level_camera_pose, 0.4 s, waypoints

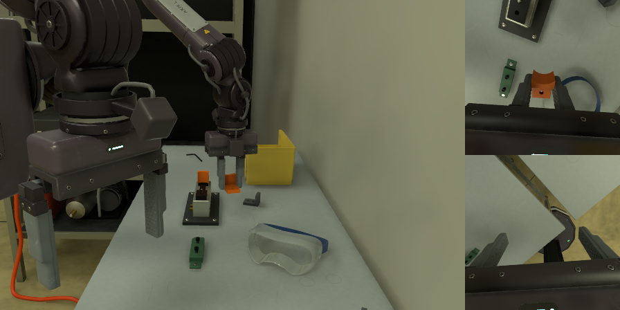R -120 206 347, 0 100 0, -62 0 -78, 110. L 2 332 849, 0 100 0, 96 0 29, 30. Base. Camera 460, 1 30 95, 100 -2 0
R470551337500600500438500422110 L501583462500600500596500529030 B500500500

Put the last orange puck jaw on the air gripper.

L490583478500600500600500503001
